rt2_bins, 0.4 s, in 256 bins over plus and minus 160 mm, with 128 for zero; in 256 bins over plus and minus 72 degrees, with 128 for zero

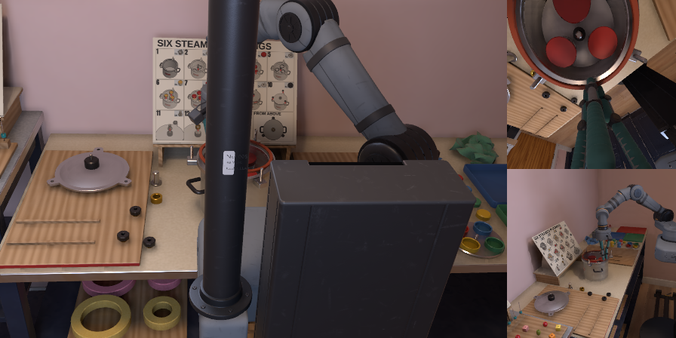R 475 141 179, -3 2 -100, -3 -100 -2, 13. Base. Camera -601 215 864, 83 -12 -54, -10 -99 7

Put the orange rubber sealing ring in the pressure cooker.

0 128 128 125 128 128 128 235 128 128 128
